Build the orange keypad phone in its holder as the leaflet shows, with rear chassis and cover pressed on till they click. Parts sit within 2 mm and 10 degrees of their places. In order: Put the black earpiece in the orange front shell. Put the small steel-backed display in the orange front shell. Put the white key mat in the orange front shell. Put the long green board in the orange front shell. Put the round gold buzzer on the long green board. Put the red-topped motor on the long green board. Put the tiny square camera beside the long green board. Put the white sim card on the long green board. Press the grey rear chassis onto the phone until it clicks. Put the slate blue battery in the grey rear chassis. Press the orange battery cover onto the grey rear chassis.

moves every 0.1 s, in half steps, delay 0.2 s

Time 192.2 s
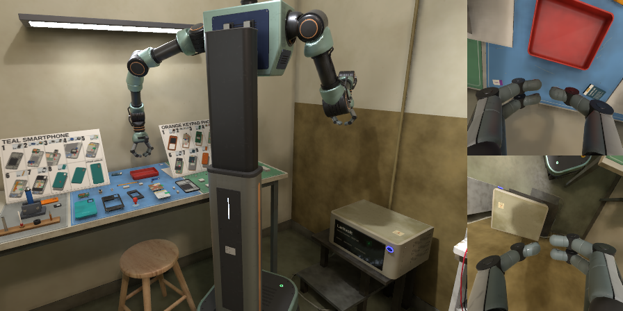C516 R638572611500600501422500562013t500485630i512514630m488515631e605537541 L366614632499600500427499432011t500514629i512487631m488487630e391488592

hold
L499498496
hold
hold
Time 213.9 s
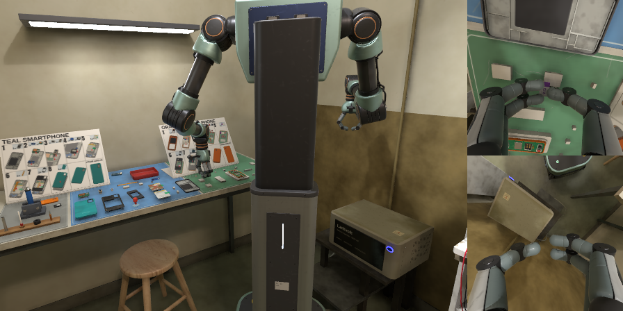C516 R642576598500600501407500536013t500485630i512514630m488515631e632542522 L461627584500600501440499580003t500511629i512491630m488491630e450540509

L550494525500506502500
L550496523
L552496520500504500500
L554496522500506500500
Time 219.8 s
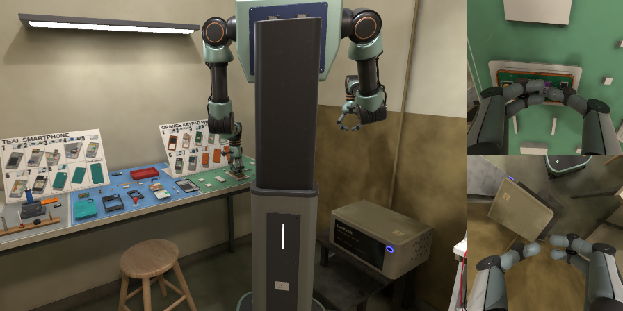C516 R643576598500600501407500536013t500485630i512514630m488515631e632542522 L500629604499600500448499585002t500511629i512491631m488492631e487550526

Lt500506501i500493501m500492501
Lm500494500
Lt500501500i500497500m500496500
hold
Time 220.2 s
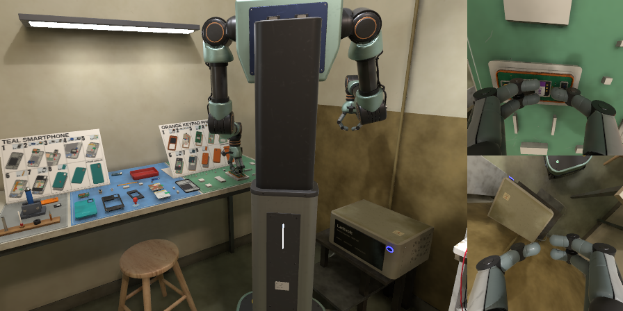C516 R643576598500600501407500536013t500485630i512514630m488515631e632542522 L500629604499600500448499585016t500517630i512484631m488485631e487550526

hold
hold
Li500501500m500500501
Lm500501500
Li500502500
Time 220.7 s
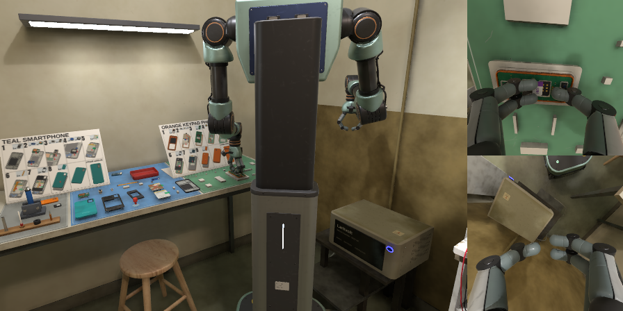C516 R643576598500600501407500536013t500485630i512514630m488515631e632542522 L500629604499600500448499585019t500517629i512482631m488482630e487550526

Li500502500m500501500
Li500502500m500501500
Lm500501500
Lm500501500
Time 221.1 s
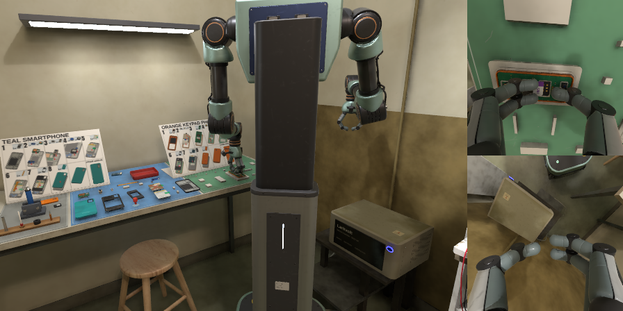C516 R643576598500600501407500536013t500485630i512514630m488515631e632542522 L500629604499600500448499585018t500517629i512483631m488483631e487550526

Li500501500
Li500501500
L498498498498500498500t500495500i500505500m500505500
L498494500493500497500
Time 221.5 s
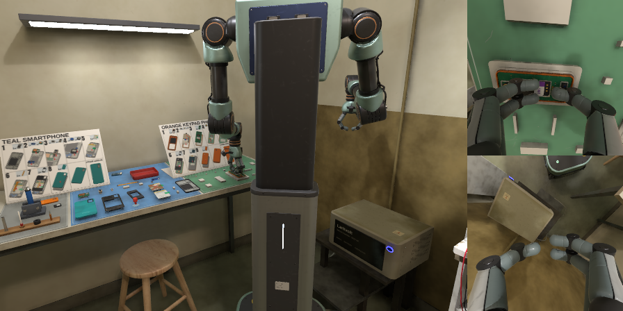C516 R643576598500600501407500536013t500485630i512514630m488515631e632542522 L500629604499600500448499585016t500517630i512484631m488484631e487550526

L496494503491500495500
L496496503489500494500t500499499i500501499m500501499
L498500500487500492500t500498498i500502499m500502499
L498500502487500492500i500502499m500502499
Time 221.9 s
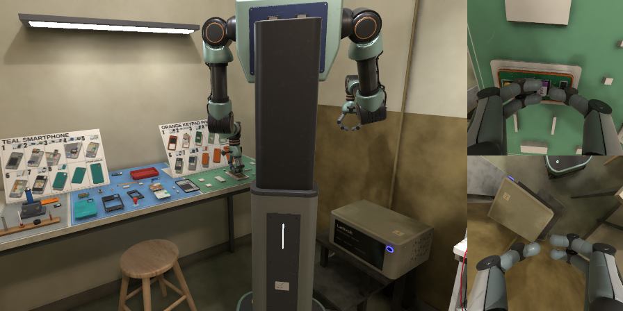C516 R643576598500600501407500536013t500485630i512514630m488515631e632542522 L500629604500600497448502585008t500513630i512488631m488488631e486549528

L498500500491500495500t500498499
L498498500i500502500
Lt500500502i500499501m500499501
hold
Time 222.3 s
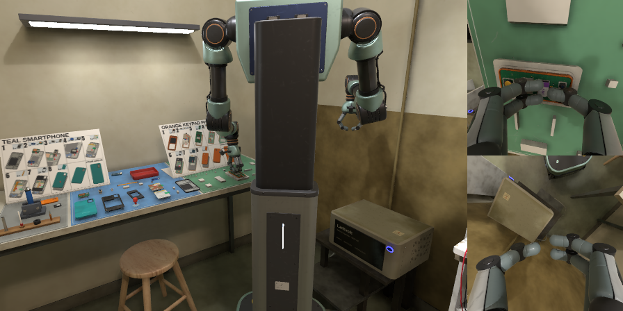C516 R642576598500600501407500536013t500485630i512514630m488515631e632542522 L500629604506599488448513585005t500511628i512490630m488490630e485548534

hold
hold
L499498496495498497500
L499498496493496495500
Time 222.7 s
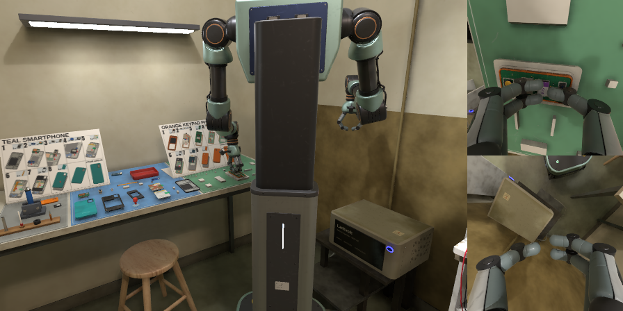C516 R643576598500600501407500536013t500485630i512514630m488515631e632542522 L500629604506599488448513585005t500512630i512489631m488489631e485548534

L497498496493496495500
L499498496493496495500
hold
hold
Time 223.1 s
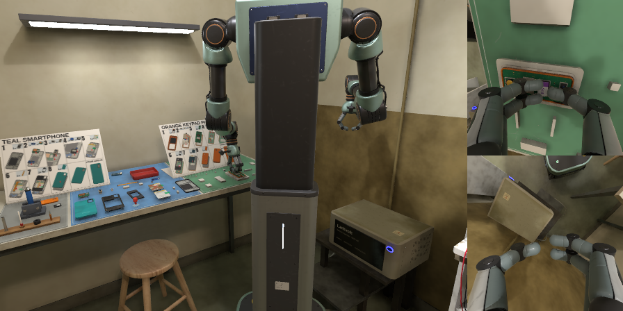C516 R643576598500600501407500536013t500485630i512514630m488515631e632542522 L500629604508598485447517583005t500512630i512489631m488489631e484548536

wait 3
L500500498t500500499
L498502498
L498504500
L498504500t500501500
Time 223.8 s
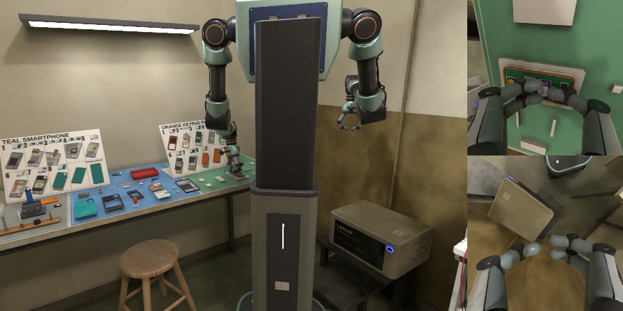C516 R643576598500600501407500536013t500485630i512514630m488515631e632542522 L500629604510598483446520582005t500512630i512489631m488489631e484547537

hold
Lt500502502i500500501
hold
Lt500503502
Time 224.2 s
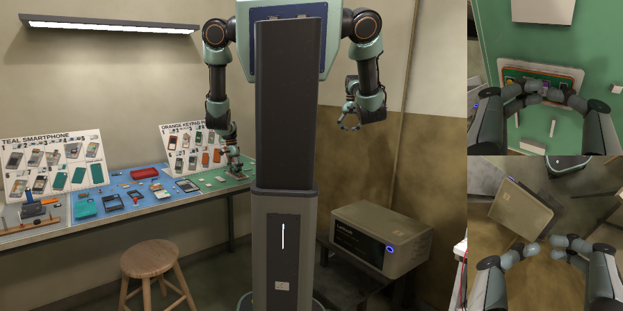C516 R643576598500600501407500536013t500485630i512514630m488515631e632542522 L500630604510598483446519582004t500510628i512489631m488489631e484547537

Lt500503502
hold
Lt500503503
Li500501500
Lt500504503
L499504496t500497502i500506500m500505500
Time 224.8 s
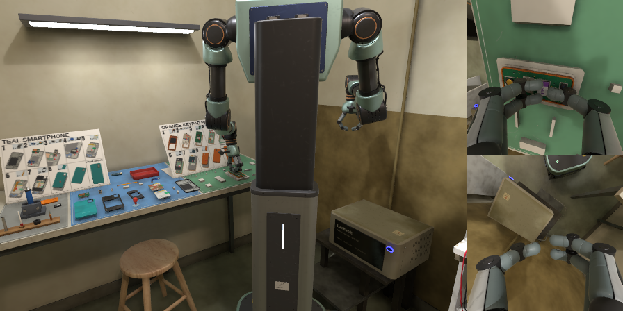C516 R643576598500600501407500536013t500485630i512514630m488515631e632542522 L500629604510598483446519582005t500511629i512489631m488489631e484547537

Lt500496501
L501502494t500501500i500506499m500506499
L503504491t500499499i500503498m500502498
L504504489t500497498i500504497m500503497
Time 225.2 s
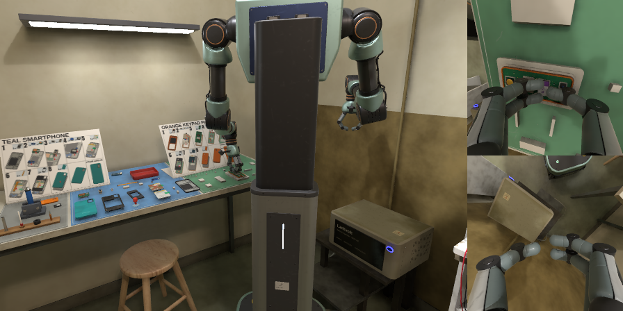C516 R643576598500600501407500536013t500485630i512514630m488515631e632542522 L500629604510598484446519582003t500510630i512490633m488490632e484547537

Lt500495498i500503497m500503497
L502502490
L501502492
hold
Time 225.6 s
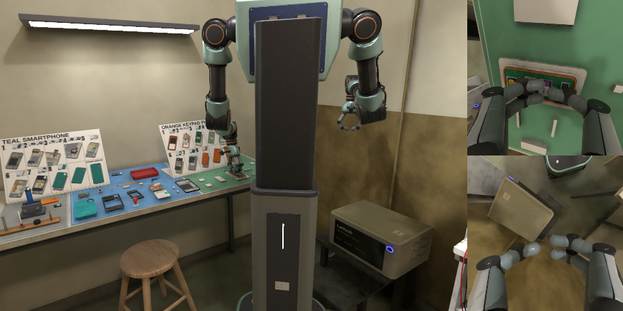C516 R643576598500600501407500536013t500485630i512514630m488515631e632542522 L500629603510598483446519582003t500511630i512491632m488491631e484548536

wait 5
L499498494
L499492494
L499486494507500503500
L502482498513500508500
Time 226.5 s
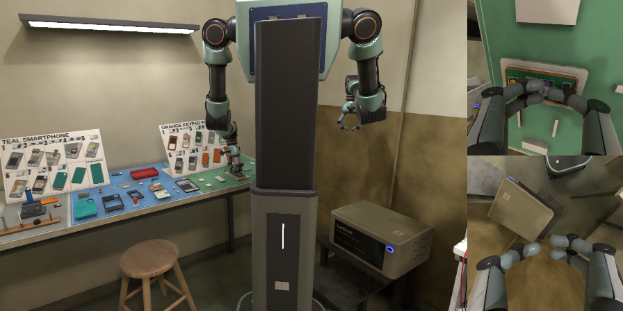C516 R643576598500600501407500536013t500485630i512514630m488515631e632542522 L500629603510598483447520582003t500511630i512491632m488491631e484548536

L503484495518502511500
L501486496520502513500
L501490496516502510500
L502492498511500506500
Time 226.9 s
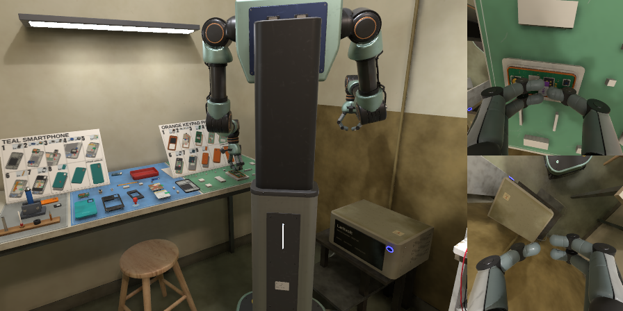C516 R642576598500600501407500536013t500485630i512514630m488515631e632542522 L500626602504600492446509584003t500511630i512491632m488491631e485549530

L500496500507500503500
hold
hold
hold
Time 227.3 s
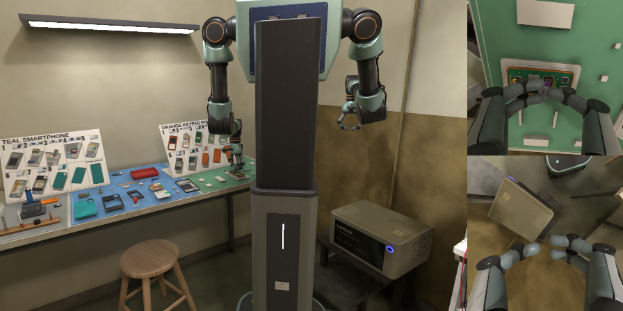C516 R643576598500600501407500536013t500485630i512514630m488515631e632542522 L501625602500600499446500584003t500511630i512491632m488491631e487550525

hold
L490498498500494500500
L478496499500484502500
L464496500500474502500
L455496499502470500500
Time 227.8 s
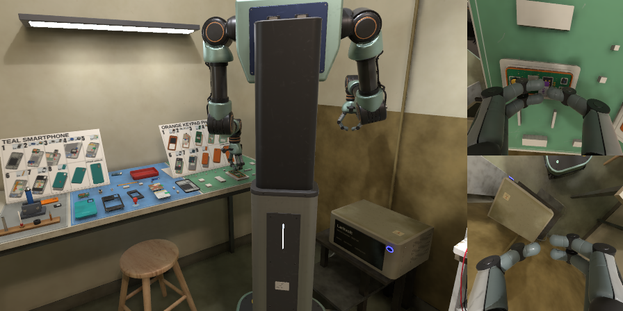C516 R643576598500600501407500536013t500485630i512514630m488515631e632542522 L499625602500600499444500583003t500511630i512491632m488491631e487550524

L451496497502466500500
L451496499500466500500
L453496499500466502500
L455496499500466502500
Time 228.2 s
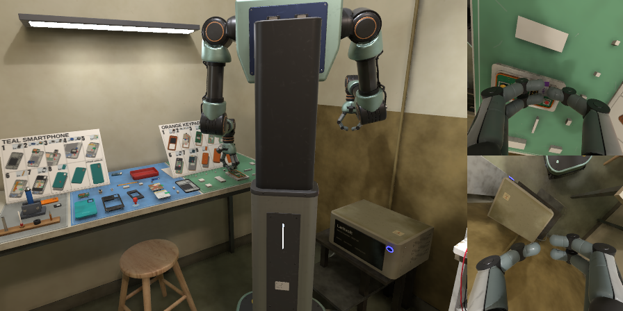C516 R642576598500600501407500536013t500485630i512514630m488515631e632542522 L490624603499600500427499568003t500511630i512491632m488491631e480550524

L455498497500464500500
L455498497502466500500
L455498497502466502500
L455496499500466502500
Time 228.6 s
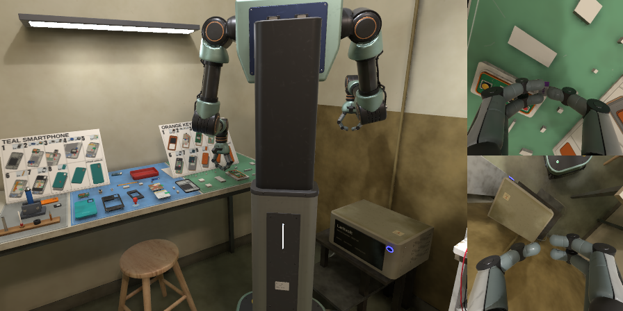C516 R643576598500600501407500536013t500485630i512514630m488515631e632542522 L480624603499600499412499548003t500511630i512491632m488491631e472548524

L455498497500466500500
L453500497500466500500
L455502495500466500500
L457500496500466500500
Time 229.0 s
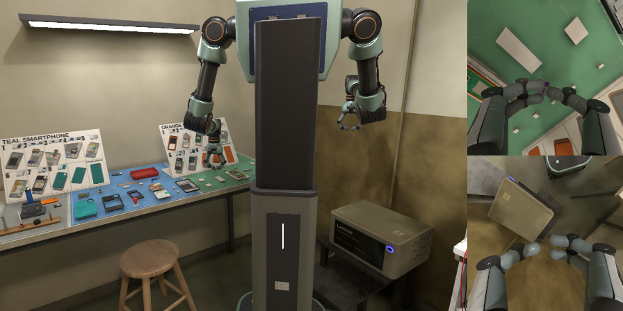C516 R642576598500600501407500536013t500485630i512514630m488515631e632542522 L471624602498600500403498526003t500511630i512491632m488491631e465546524

L455500497500464500500
L455500497500466500500
L457502495500466500500
L459504494502466500500
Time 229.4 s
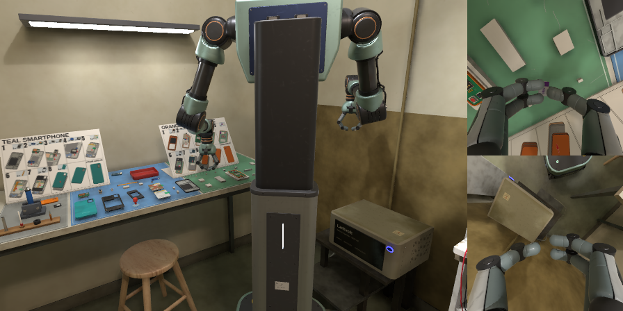C516 R642576598500600501407500536013t500485630i512514630m488515631e632542522 L462624602498600499400498504003t500511630i512491632m488491631e458544524

L461506494502466500500
L461506494500466502500
L459508494500466500500
L455510495500468500500
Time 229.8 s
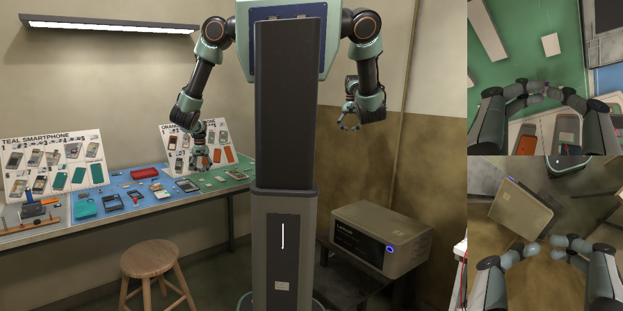C516 R642576598500600501407500536013t500485630i512514630m488515631e632542522 L453626601499600499402498480003t500511630i512491631m488491631e452541524

L458512492500470500500
L464512491500476500500
L472514490500482500500
L483514493500488500500
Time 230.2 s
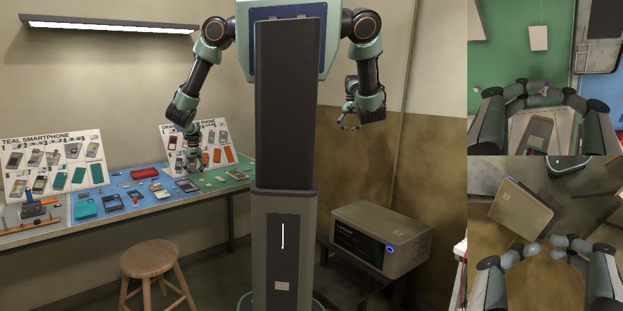C516 R642576598500600501407500536013t500485630i512514630m488515631e632542522 L443628599499600498410498456003t500511630i512491631m488491631e448539525

L491508495
L498502498502498502500
hold
hold
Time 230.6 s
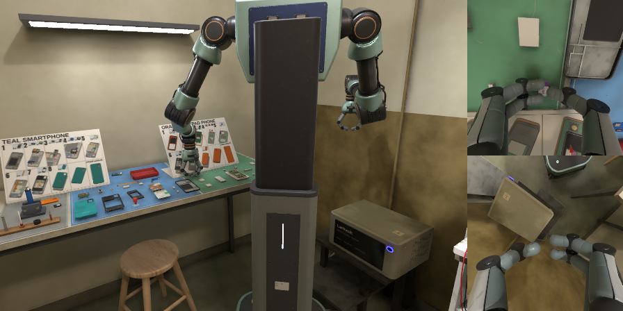C516 R642576598500600501407500536013t500485630i512514630m488515631e632542522 L440631598499600498414498449003t500511630i512491631m488491631e447539526

hold
hold
hold
L502498498
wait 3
L502500498t500497498i500503498m500502498
L502504498t500500499i500500499m500500499
L502506500t500503499i500497499m500497499
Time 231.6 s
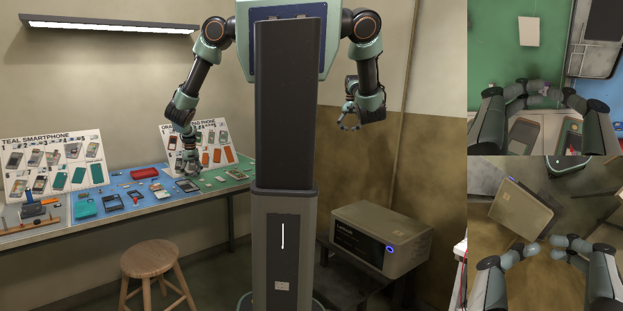C516 R642576598500600501407500536013t500485630i512514630m488515631e632542522 L440631598498600499414498449003t500511630i512491631m488491631e448539525

L502506500t500504500i500495500m500496500
L502506500i500495500m500495500
L502504498i500496500m500496500
L502502500i500497500
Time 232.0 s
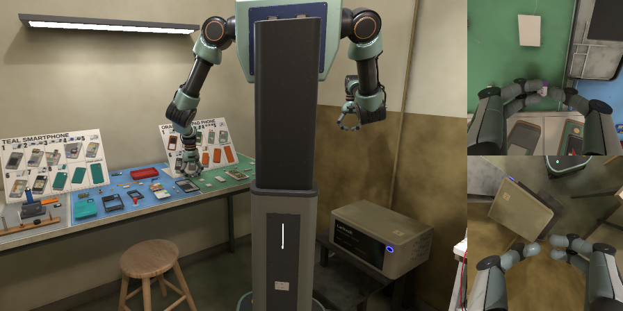C516 R642576598500600501407500536013t500485630i512514630m488515631e632542522 L440633598498600499414498449008t500514629i512488631m488488631e448539526

hold
Li500499500
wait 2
L500498498
L500500498
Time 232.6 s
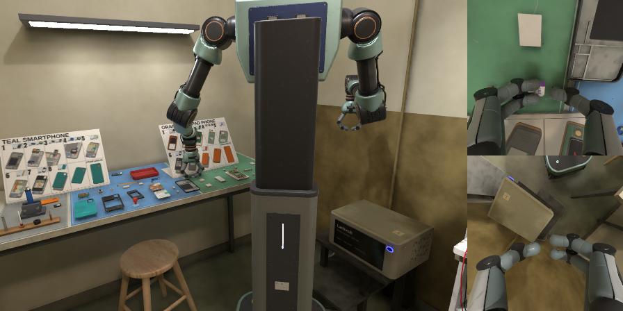C516 R642576598500600501407500536013t500485630i512514630m488515631e632542522 L440633599498600499414498449012t500515630i512485630m488485630e449539526

L502500500i500500501m500500501
L504500499m500501501
L506498499
hold
L506498499i500499500
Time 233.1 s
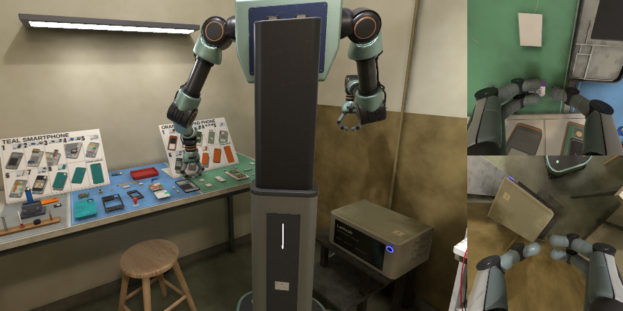C516 R642576598500600501407500536013t500485630i512514630m488515631e632542522 L441634599498600499414498449012t500515630i512486631m488486631e449540527

L506498501
L509498503
L509498503
hold
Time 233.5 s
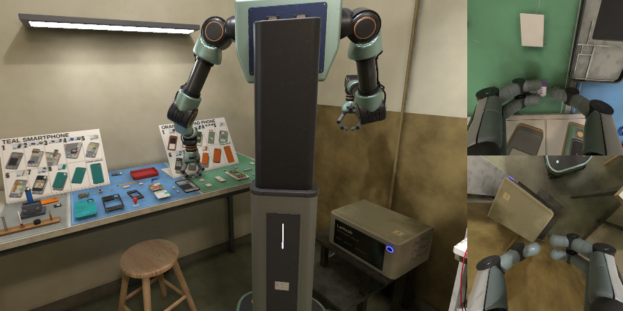C516 R642576598500600501407500536013t500485630i512514630m488515631e632542522 L441634599498600499414498449010t500515630i512488630m488488630e450540527

L508496501500500498500m500497501
Li500496502m500496502
hold
L506496501i500495502m500495502
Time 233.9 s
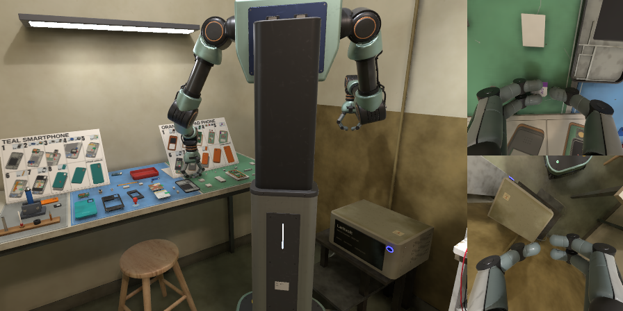C516 R642576598500600501407500536013t500485630i512514630m488515631e632542522 L441634599499600498414498449009t500515630i512489630m488489630e450540527

hold
Li500494503m500494502
hold
Lt500503500i500491503m500491502
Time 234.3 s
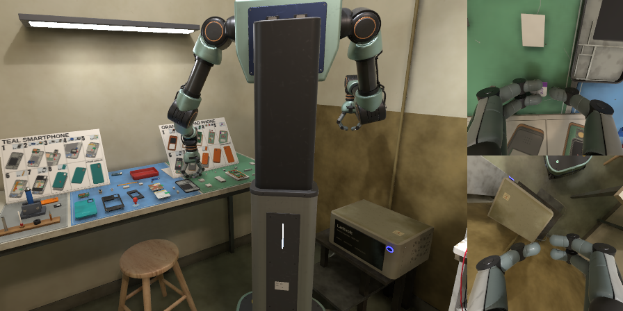C516 R642576598500600501407500536013t500485630i512514630m488515631e632542522 L441634599499600498414498449009t500515630i512488630m488488630e450540527

L509498503i500490502m500491502
L509498505i500490502m500491502
Lm500496501
Lm500499500
